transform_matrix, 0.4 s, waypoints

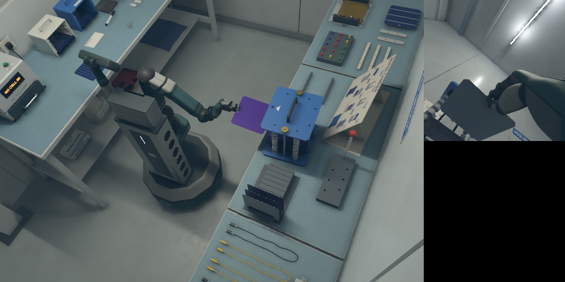R 77 -485 167, 0 -100 6, 0 6 100, 0, tips 16 41 124, 24 51 126, 7 51 125. Base. Camera -810 -1004 1564, 41 34 -85, 41 -90 -16
matrix: 1.000 -0.001 0.005 0.077 0.005 0.065 -0.998 -0.485 0.001 0.998 0.065 0.167; gripper: 0.000; thumb: 0.016 0.041 0.124; index: 0.024 0.051 0.126; middle: 0.007 0.051 0.125
base: 0.000 0.000 0.000

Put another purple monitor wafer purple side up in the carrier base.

matrix: 1.000 -0.002 0.004 0.077 0.004 0.065 -0.998 -0.485 0.001 0.998 0.065 0.167; thumb: 0.019 0.061 0.116; index: 0.021 0.040 0.121; middle: 0.005 0.040 0.119
base: 0.026 0.000 0.001
